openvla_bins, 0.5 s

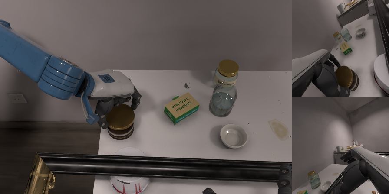R 210 183 577, 10 -35 93, 91 -34 -22, 136, tips 21 -15 175, 30 148 177, 6 149 178, -18 150 173, -40 147 146. L -81 54 865, 0 60 80, -78 50 -37, 60, tips 21 -11 177, 21 -122 178, 9 -63 96, -14 -59 85, -31 -58 77. Camera 790, 0 -61 -80

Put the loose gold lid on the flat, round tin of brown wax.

128 128 128 128 128 128 255 128 128 128 128 128 128 128 128 128 128 128 128 128 128 128 127 132 127 124 131 126 83 128 128 128 128 128 128 128 128 128 128 128 128 128 128 128
